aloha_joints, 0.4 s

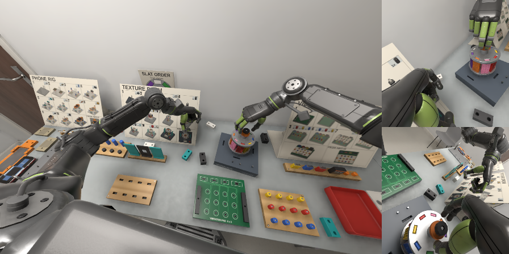R joints 90 36 -96 73 129 -73 -81, 515 -130 179, 3 3 -100, -34 94 2, 47, tips 15 15 124, 24 78 125, 6 78 125, -10 40 66, -21 39 60. L joints 48 44 -47 107 72 -65 29, 480 102 167, -20 -37 -91, -89 46 1, 30, tips 16 -16 108, 16 -78 108, 6 -43 74, -10 -40 66, -21 -39 60. Torso joints 445. Base. Camera 100 20 611, 64 16 -75, 25 -97 0
[0.845, 0.776, -0.812, 1.876, 1.253, -1.138, 0.501, 0.32, 0.016, -0.016, 0.108, 0.016, -0.078, 0.108, 0.006, -0.043, 0.074, -0.010, -0.040, 0.066, -0.021, -0.039, 0.060, 1.575, 0.623, -1.674, 1.267, 2.254, -1.280, -1.421, 0.49, 0.015, 0.015, 0.124, 0.024, 0.078, 0.125, 0.006, 0.078, 0.125, -0.010, 0.040, 0.066, -0.021, 0.039, 0.060, 0.445, 0.000, 0.000, 0.000]

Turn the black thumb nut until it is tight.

[0.853, 0.777, -0.810, 1.880, 1.257, -1.145, 0.506, 0.32, 0.016, -0.016, 0.107, 0.016, -0.078, 0.108, 0.006, -0.043, 0.074, -0.010, -0.040, 0.065, -0.021, -0.039, 0.060, 1.573, 0.486, -1.668, 1.062, 2.280, -1.547, -1.744, 0.49, 0.015, 0.015, 0.124, 0.024, 0.078, 0.125, 0.007, 0.078, 0.125, -0.010, 0.040, 0.066, -0.021, 0.039, 0.059, 0.441, 0.000, 0.000, 0.000]
